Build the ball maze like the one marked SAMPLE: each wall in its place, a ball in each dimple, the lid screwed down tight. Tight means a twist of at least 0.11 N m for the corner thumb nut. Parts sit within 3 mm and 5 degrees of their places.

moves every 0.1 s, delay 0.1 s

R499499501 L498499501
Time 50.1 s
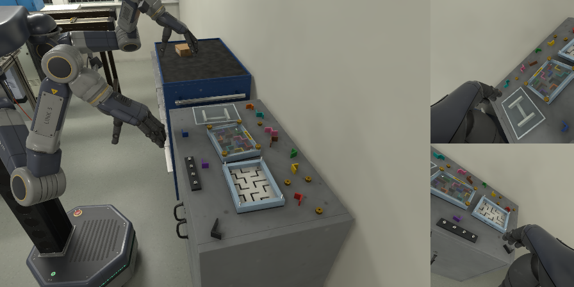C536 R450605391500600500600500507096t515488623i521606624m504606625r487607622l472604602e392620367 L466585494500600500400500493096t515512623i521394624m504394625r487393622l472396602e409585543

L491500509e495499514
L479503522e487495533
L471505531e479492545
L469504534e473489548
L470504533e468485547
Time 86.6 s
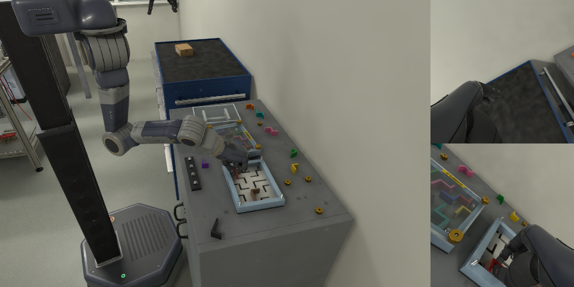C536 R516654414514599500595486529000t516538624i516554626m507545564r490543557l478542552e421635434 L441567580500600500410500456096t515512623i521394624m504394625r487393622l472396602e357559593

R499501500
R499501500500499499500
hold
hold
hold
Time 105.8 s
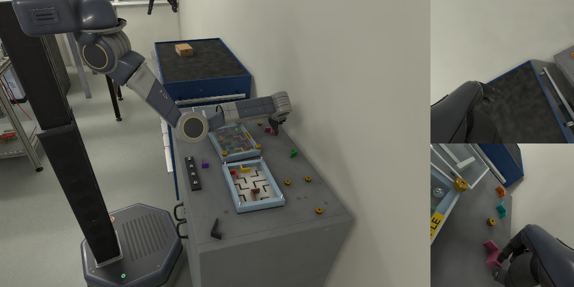C536 R559656477526596511495490599000t515535624i517554626m506544574r490540566l479539559e481612415 L441567580500600500410500456096t515512623i521394624m504394625r487393622l472396602e357559593

Rt500501500i500498499
Rt501505498i501494498m500500499r500500499l500501499
Rt501506497i501492497m500500497r500500497l501500497
Rt501507498l501500497
Ri501493498m500500497r500500497l501500497
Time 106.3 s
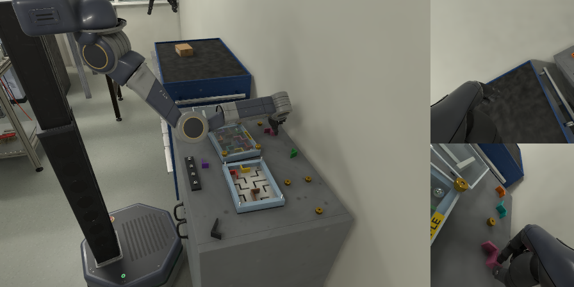C536 R559656477526596511495490599000t515536624i517552625m506544572r490540564l479539558e481612415 L441567580500600500410500456096t515512623i521394624m504394625r487393622l472396602e357559593

R499498499m500500497r500500497l500500498
R499495499m500500497r500500497l500500498
R499492499
R499488500m500500497r500501498l500501498
R499485499
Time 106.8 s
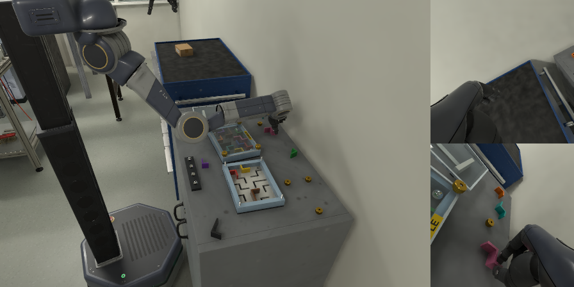C536 R559655477526596511495490599000t515536624i517552626m506544568r491540560l479539554e481612414 L441567580500600500410500456096t515512623i521394624m504394625r487393622l472396602e357559593

R498480497500502500500
R497476495499505500500m500500498r499501498l500501499
R494474492500510500500
R491476488500514500500
R490482486500516501500
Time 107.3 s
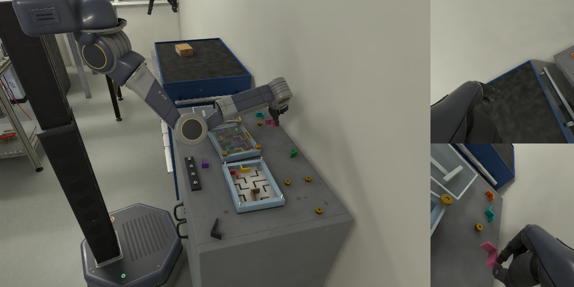C536 R558642474527596508506490599000t515536624i517552626m506544565r490541558l479541552e478613410 L442567580500600500410500456096t515512623i521394624m504394625r487393622l472396602e357559593

R490488487500517501500
R491492487500518500500
R491495486500518500500
R490497485500517500500e485510495
R490498486500517500500
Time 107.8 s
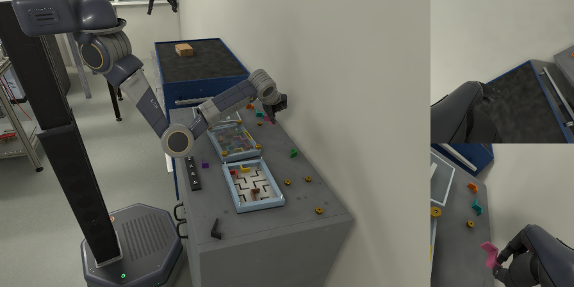C536 R553637467527596500536490593000t515536624i517552626m506544564r490541557l479541552e470619408 L441567580500600500410500456096t515512623i521394624m504394625r487393622l472396602e357559593

R491498486500517500500
R491499487500516501500
R491500486500516501500
R491500485499517500500
R491499485499518500500
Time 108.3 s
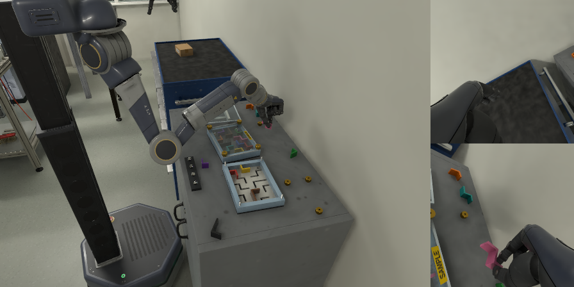C536 R548637458525596491566490575000t515536624i517552626m506544564r490541557l479541552e460626408 L441567580500600500410500456096t515512623i521394624m504394625r487393622l472396602e357559593

R491499485500518500500
R492500486500517500500
R492500487500516501500
R491500487500516501500
R491500485500517500500
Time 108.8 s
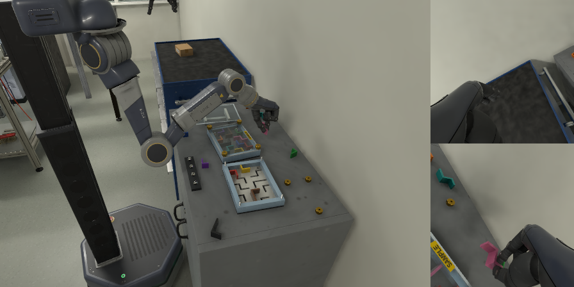C536 R543637451520597483586491550000t515536624i517552626m506544564r490541557l479541552e453629412 L441567580500600500410500456096t515512623i521394624m504394625r487393622l472396602e357559593

R491500485500517500500
R491500485499517500500
R492499485499518500500
R492499485500518500500
R492499485500517500500
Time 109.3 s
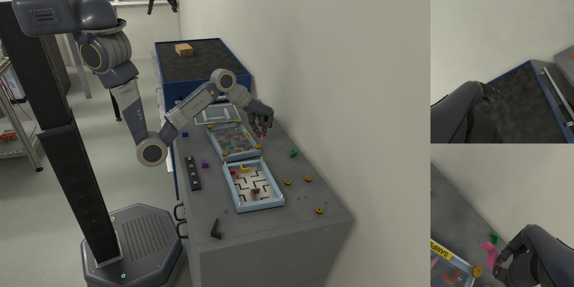C536 R539637443514596478597491522000t515536624i517552626m506544564r490541557l479541552e450631415 L441567580500600500410500456096t515512623i521394624m504394625r487393622l472396602e357559593

R492499486500516501500
R492500486500516501500
R491500485500517500500e501499499
R490500485500518500500
R491499484500518500500
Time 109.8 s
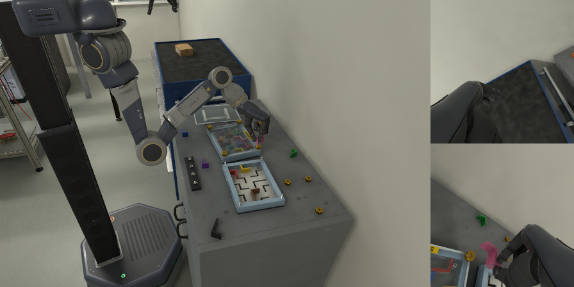C536 R534637435505597475599491486000t515536624i517552626m506544564r490541557l479541552e449631416 L441567580500600500410500456096t515512623i521394624m504394625r487393622l472396602e357559593

R492500484500517500500
R492500485500516501500
R492500486500516501500
R492499485500517500500
R492499484500517500500
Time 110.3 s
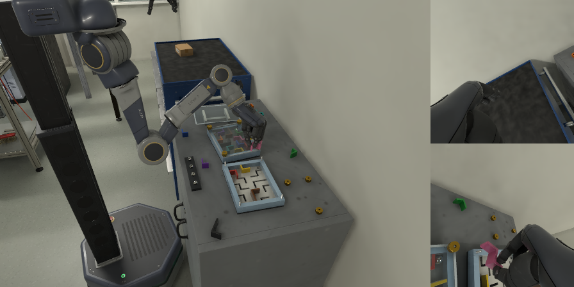C536 R529637427497597475589491455000t515536624i517552626m506544564r490541557l479541552e451631417 L441567580500600500410500456096t515512623i521394624m504394625r487393622l472396602e357559593

R491499484500517500500t502507498r500501500
R491499484500517500500
R492500485500517500500
R492500485500517500500
R492500485500517500500
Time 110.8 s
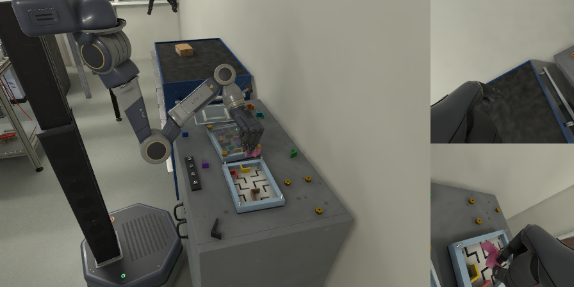C536 R525637420490597477572491431000t516536624i517552626m506544564r490542558l479541552e453630417 L441567580500600500410500456096t515512623i521394624m504394625r487393622l472396602e357559593

R492500485500517500500e504499509
R492500485500517500500e501502522
R491501485500517501500e499503528
R491502485500517501500e500501527
R491504485500517500500e500500522
